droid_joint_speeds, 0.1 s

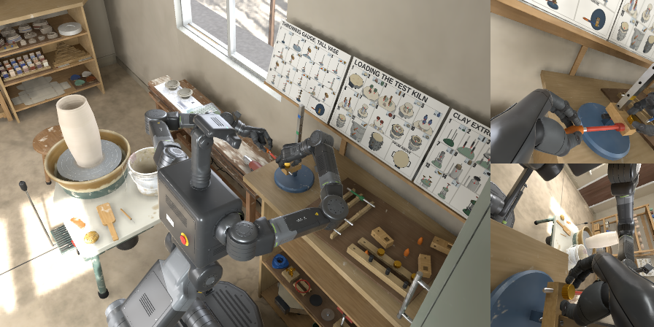R joints 91 15 -72 75 118 -81 -97, 489 70 111, 24 38 -89, -85 53 -1, 27, tips 15 26 124, 24 68 125, 6 68 125, -10 41 59, -22 40 52. L joints 69 76 -70 106 129 -28 17, 500 227 86, -5 -86 -51, -100 5 0, 8, tips 15 -36 124, 23 -57 125, 6 -60 126, -10 -43 56, -22 -42 51. Torso joints 219. Base. Camera -438 -893 1315, 44 60 -67, 81 -59 0

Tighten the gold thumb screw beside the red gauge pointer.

[0.02, -0.19, 0.04, -0.38, 0.10, -0.44, -0.55, 0.75, 0.005, 0.016, 0.000, 0.000, 0.000, 0.000, 0.000, 0.000, 0.000, 0.000, 0.000, 0.000, 0.001, 0.001, 0.016, 0.01, 0.00, -0.01, 0.02, -0.02, 0.01, 0.03, 1.00, 0.000, 0.000, 0.000, 0.000, 0.000, 0.000, 0.000, 0.000, 0.000, 0.000, 0.000, 0.000, 0.000, 0.000, 0.000, -0.001, 0.000, 0.000, 0.00]
